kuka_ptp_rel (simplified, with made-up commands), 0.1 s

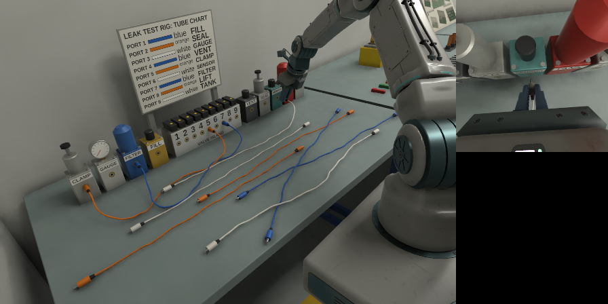R joints 46 50 22 78 -7 32 -27, 670 -337 907, 43 -2 -90, -4 -100 0, 11. Torso joints 509. Base. Camera -41 506 1353, 68 -51 -52, -65 -75 -12

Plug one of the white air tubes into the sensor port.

PTP_REL {A1 -0.56, A2 0.50, A3 -0.19, A4 -1.17, A5 -0.05, A6 0.55, A7 0.26}
GRIP(0.0)
